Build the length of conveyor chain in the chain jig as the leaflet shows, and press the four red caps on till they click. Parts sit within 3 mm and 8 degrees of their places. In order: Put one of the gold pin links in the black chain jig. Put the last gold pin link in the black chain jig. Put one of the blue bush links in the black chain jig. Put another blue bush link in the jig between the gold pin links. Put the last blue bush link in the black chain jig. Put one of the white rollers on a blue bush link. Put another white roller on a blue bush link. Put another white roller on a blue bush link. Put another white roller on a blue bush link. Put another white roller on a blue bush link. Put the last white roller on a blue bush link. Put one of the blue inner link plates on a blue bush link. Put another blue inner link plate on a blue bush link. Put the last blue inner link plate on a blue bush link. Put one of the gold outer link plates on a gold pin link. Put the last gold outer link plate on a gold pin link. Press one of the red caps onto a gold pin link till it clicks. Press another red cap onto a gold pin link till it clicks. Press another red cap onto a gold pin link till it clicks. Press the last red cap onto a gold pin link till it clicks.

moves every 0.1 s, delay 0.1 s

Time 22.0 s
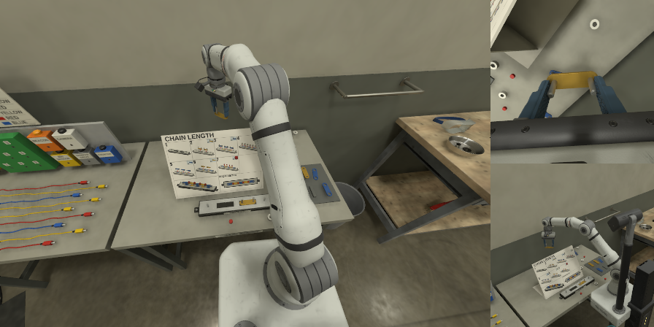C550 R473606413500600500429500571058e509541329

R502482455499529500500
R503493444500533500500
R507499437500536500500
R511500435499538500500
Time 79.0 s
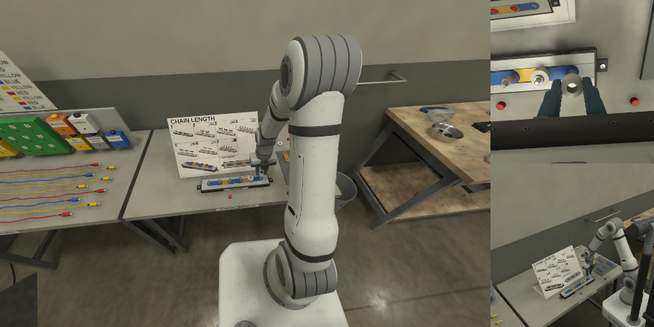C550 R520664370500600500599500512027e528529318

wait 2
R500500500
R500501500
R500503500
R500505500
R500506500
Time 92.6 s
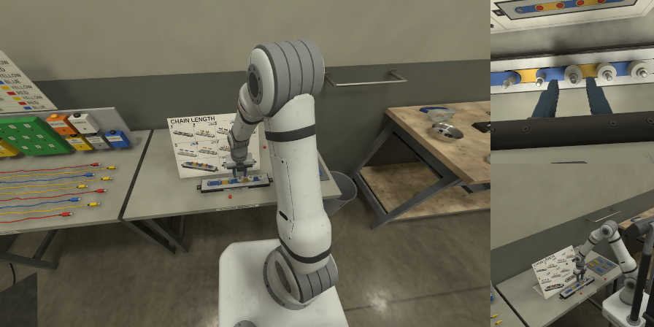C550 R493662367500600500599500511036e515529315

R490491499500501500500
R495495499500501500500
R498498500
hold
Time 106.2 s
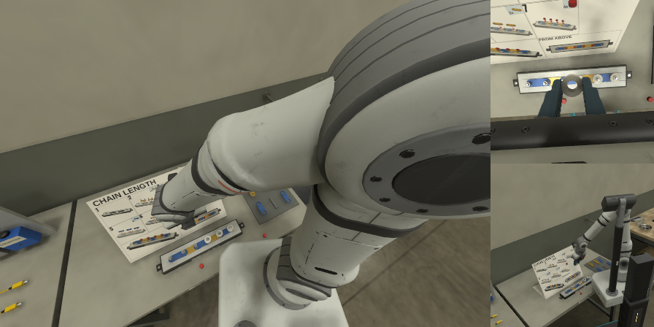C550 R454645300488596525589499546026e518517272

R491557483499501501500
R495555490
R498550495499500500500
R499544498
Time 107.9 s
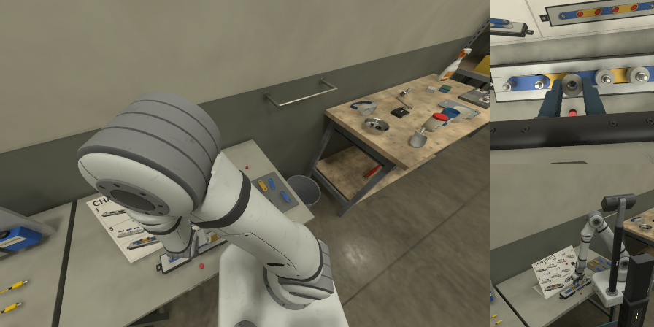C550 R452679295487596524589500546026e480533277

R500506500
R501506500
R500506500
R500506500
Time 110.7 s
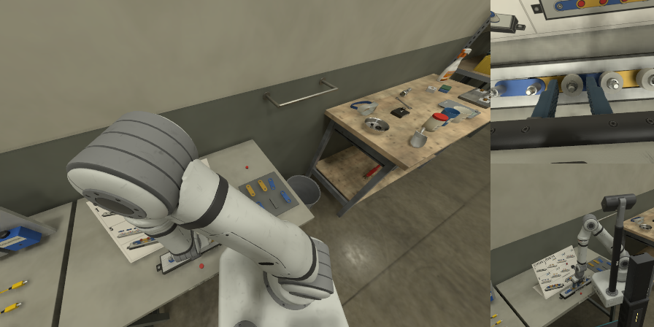C550 R452686295487596524589500546037e474537279

R500474501500501500500
R500468501500502499500
R499465501500502499500
R497465502500503500500
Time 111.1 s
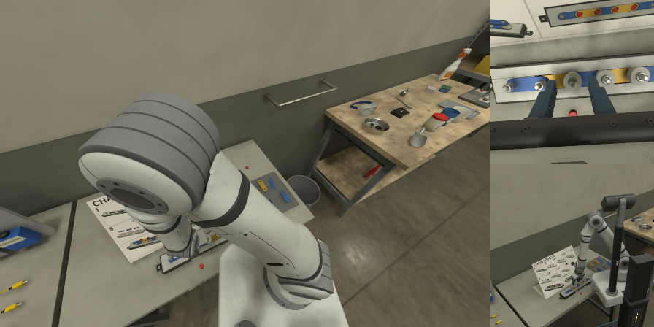C550 R452673296488596524590500544046e487528277

R496465504499504500500
R495465505498505499500
R494463507498506499500
R487456512498508499500
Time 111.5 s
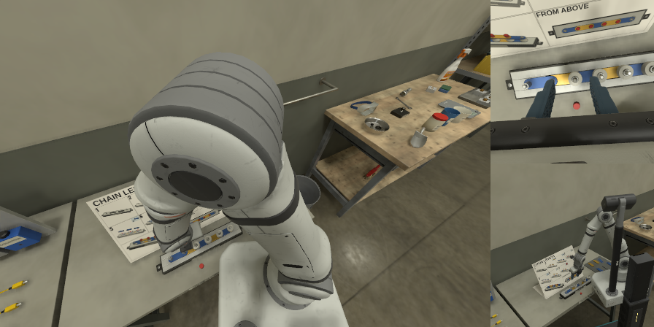C550 R450659298490597523593500538046e501522275

R480450519497510499500
R472451526496512498500
R467456531496513498500
R464460534497513499500
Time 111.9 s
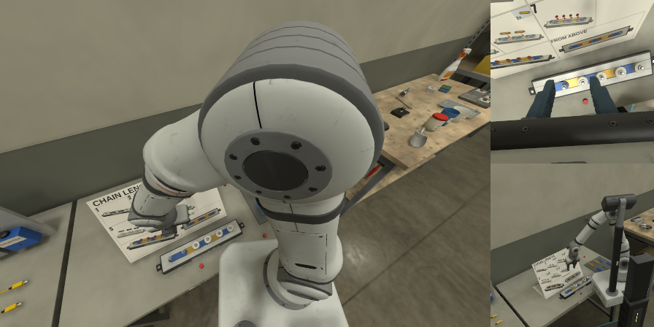C550 R441641306495598520597500525046e507520276

R465463535497513499500
R467467535497514499500
R466473536496514500500
R462479540496514500500
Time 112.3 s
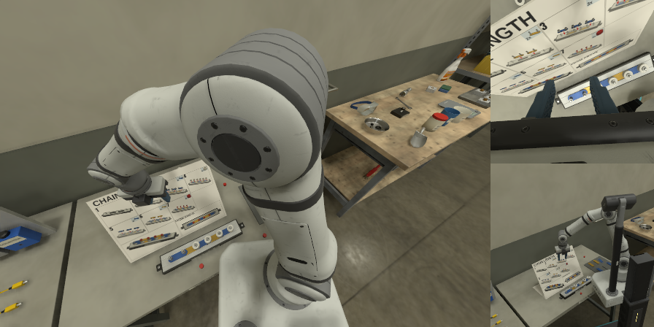C550 R427626319500599515600500506046e500523282

R459482545496514500500
R457485547497514500500
R457489546497513501500
R459497543497511501500
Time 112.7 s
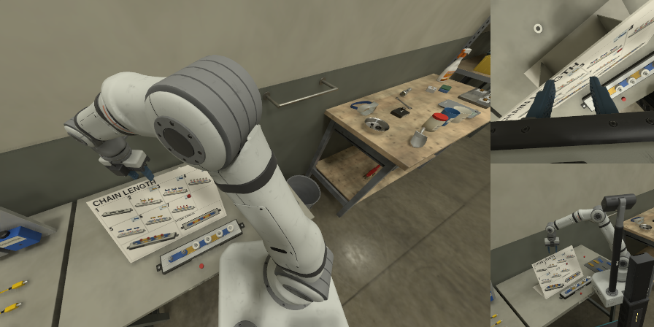C550 R410619337502600509599499486046e485533294

R462506539497510501500
R468517533498509501500
R475527526498508502500
R481537520498507502500
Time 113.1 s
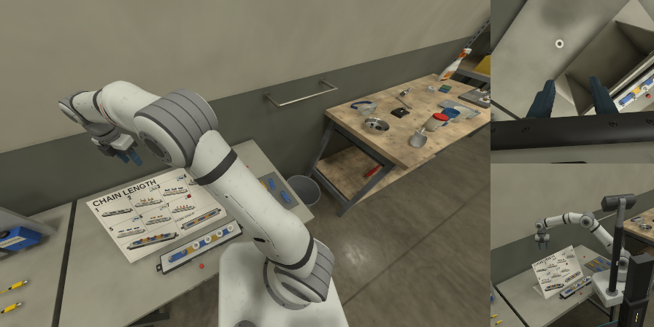C550 R396623352502600504596499473046e472548305

R485546516498507502500
R489556510498507501500
R494561505498506501500
R498564502499504501500
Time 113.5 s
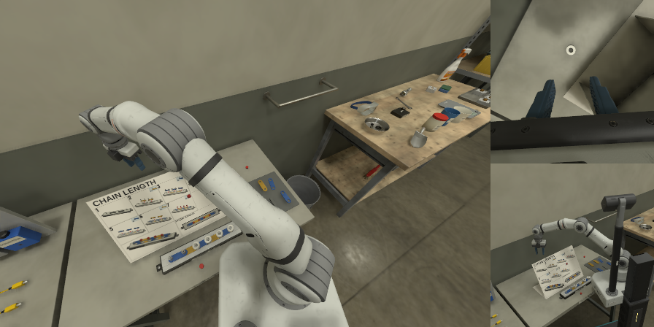C550 R390646358501600500593499462046e465560311

R500565501
R500564500
R500559500
R500549500
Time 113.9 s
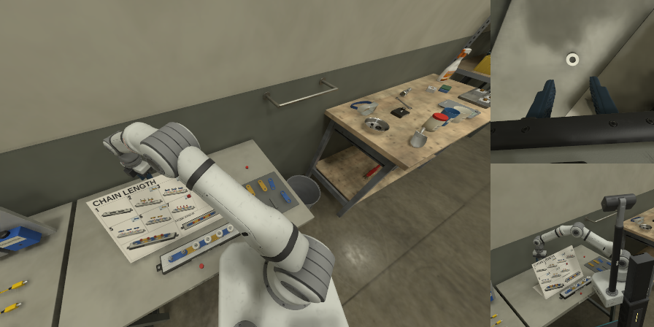C550 R389669358501600500592499461046e459571315

R500539500
R500526499
R500516499
hold
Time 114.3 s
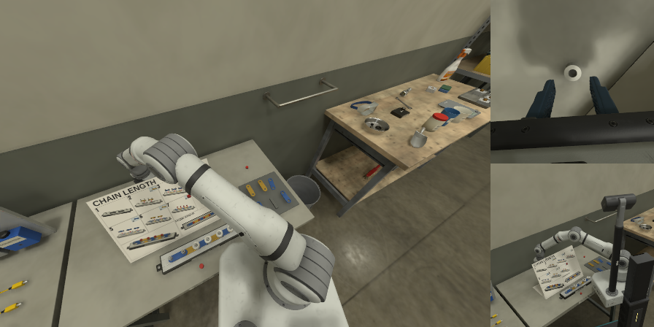C550 R389684358500600500592500461046e457578316

R500502500
hold
hold
hold
R501504500
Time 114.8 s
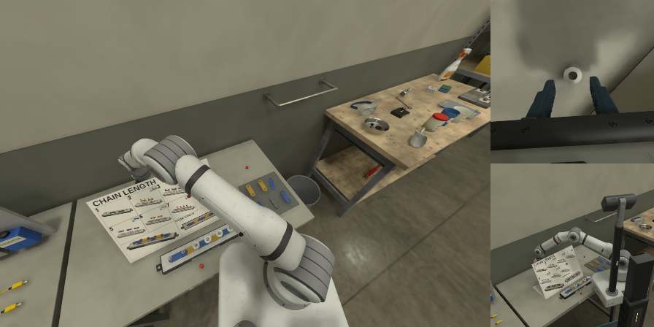C550 R389685358500600500592500461046e457578317

R501510501500499500491
R501517501
R501520501
R501518500
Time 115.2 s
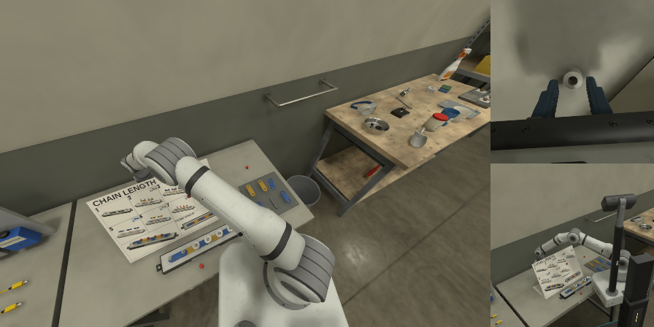C550 R390692358500600500592500462037e456582317

R500511500
R500505500
hold
hold
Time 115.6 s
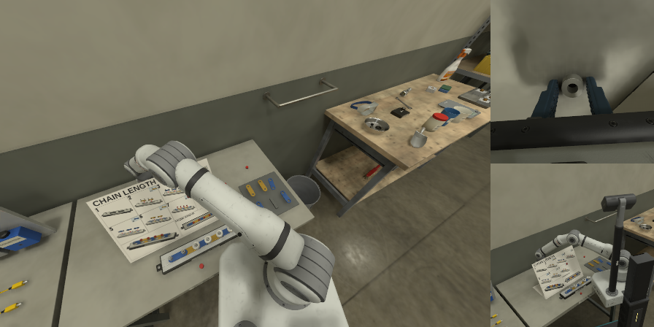C550 R390694359500600500592500461037e455584318

R500499500500501500483
hold
hold
hold
hold
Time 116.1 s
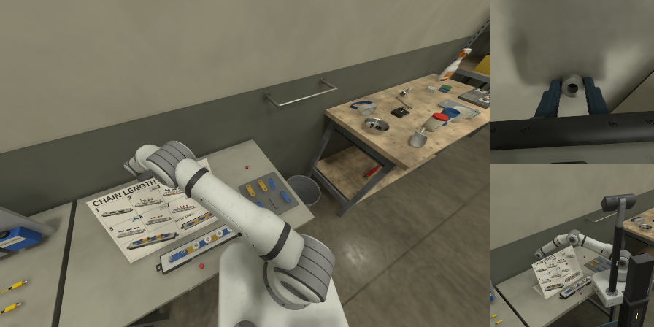C550 R390694359500600500592500461028e455584318

hold
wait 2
R500493499
R500483499
R500466500
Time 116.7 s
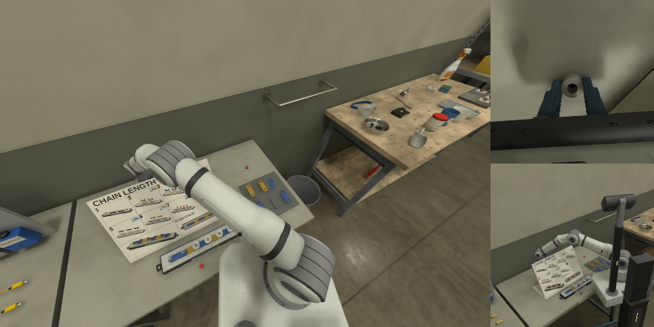C550 R390689358500600500592500461027e456582317

R500451500500499500500
R500440500
R501436500500498500500
R500434500499496500500
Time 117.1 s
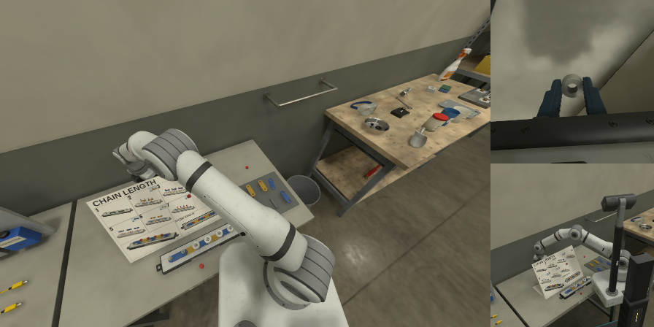C550 R390665359500600500593500463027e461569314

R500434500499494500500
R500434500500492500500
R501434499500490499500
R503435496500489499500
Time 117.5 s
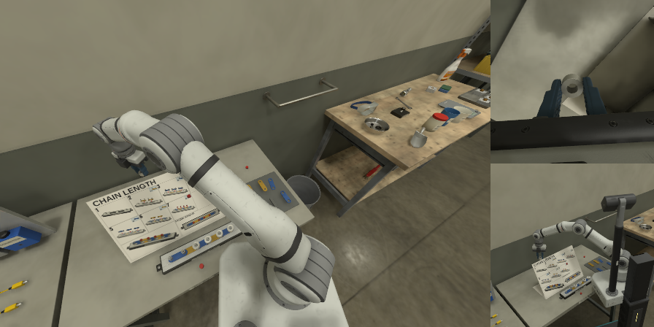C550 R390641358500600500596500473027e466558311

R505437492500488500500
R509445487500489500500
R513454481500490500500
R518468474500491499500
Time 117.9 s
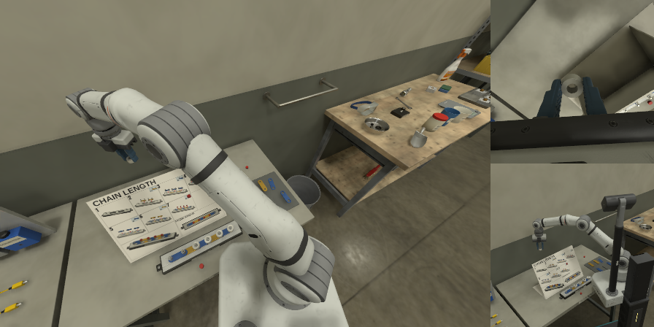C550 R393619354500600500599500488027e472548306

R522480467500491499500
R526496460500490500500
R529508455499489500500
R530518451499489499500
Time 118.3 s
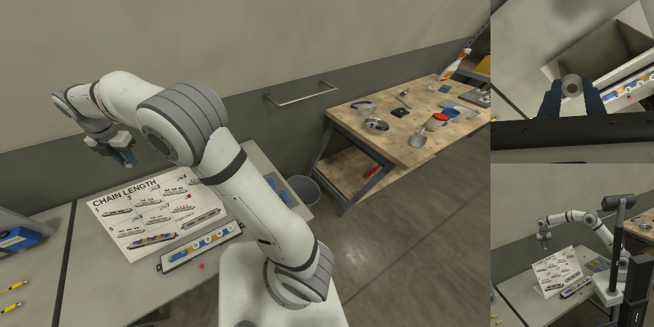C550 R405616336500600500600500504027e483535296

R529524449500489499500
R526529447500488500500
R523531447499488500500
R519534449499489500500
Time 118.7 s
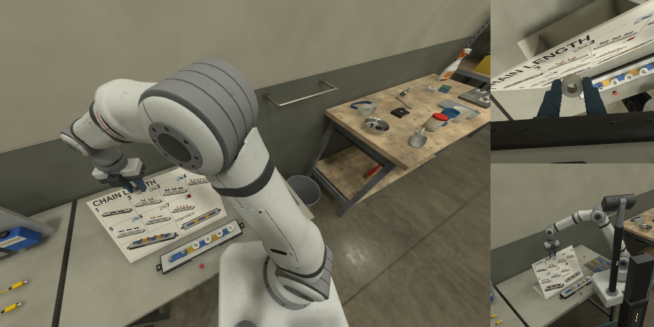C550 R415627317500600500598500519027e491527286

R516538450499490500500
R516541451500490500500
R517543453500491500500
R518546458500491500500
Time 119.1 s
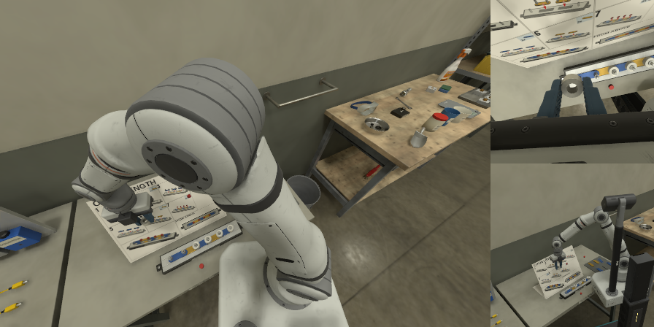C550 R422643297500600500595500532027e491526279

R519550464499492500500
R517553473499493500500
R513553481499494500500
R508548489500495500500
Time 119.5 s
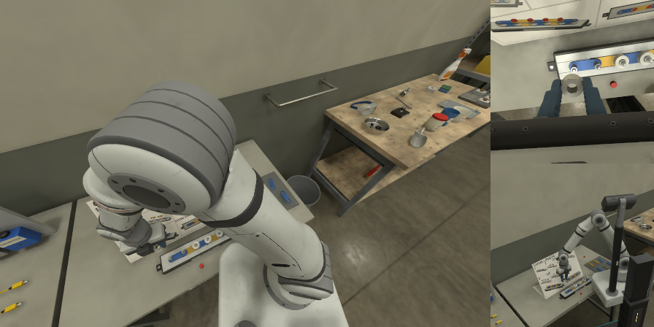C550 R429667285500600500590500543027e482531277

R504539495500496500500
R502527498
R500516500
R500507500500499501500
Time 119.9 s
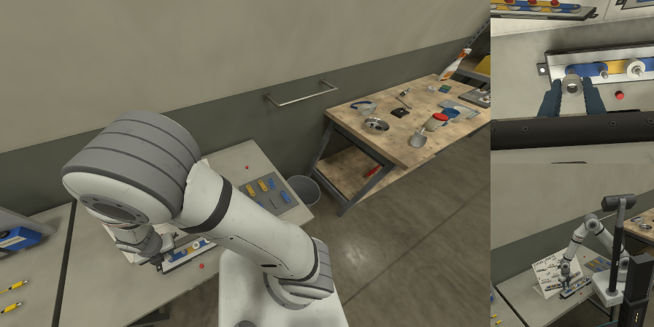C550 R430678284500600500589500545027e474537277

hold
hold
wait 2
R500501500
R499501499
